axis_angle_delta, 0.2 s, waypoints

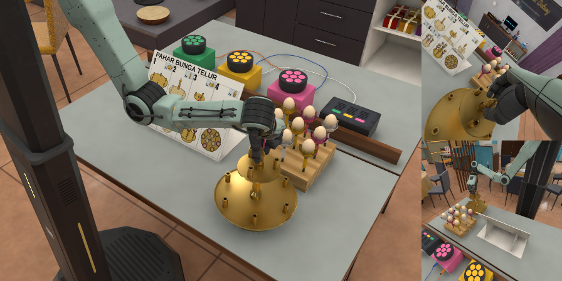R 331 -452 257, 0 0 -100, 93 36 0, 26, tips 20 34 149, 31 81 150, 8 78 150, -13 49 79. Base. Camera -371 -978 1060, 52 54 -66, 72 -69 0

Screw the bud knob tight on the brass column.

position: 0.0 0.0 0.0; gripper: 2.2; thumb: 0.0 -0.1 -0.1; index: 0.0 -0.4 0.0; middle: 0.0 -0.5 0.0; ring: 0.0 0.0 0.0
